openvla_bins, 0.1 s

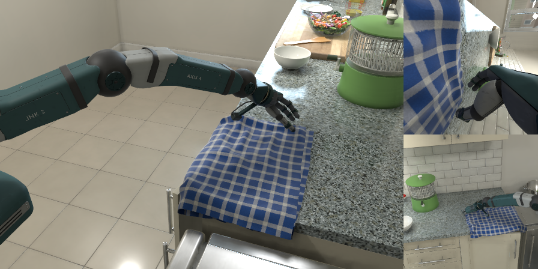R 270 -38 1110, 70 69 18, 27 -49 83, 57, tips 15 11 124, 21 83 125, 4 83 125. Camera 1523, 1 -84 -55

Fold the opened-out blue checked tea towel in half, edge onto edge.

128 129 129 128 128 128 151 128 128 128 128 128 128 128 128 128
